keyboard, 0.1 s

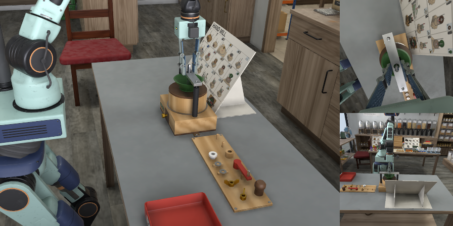R 79 509 1239, 2 100 1, 96 -3 27, 30. Base. Camera 1521, 1 49 87, 100 -2 0

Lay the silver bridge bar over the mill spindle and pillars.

> f2 w1 x30
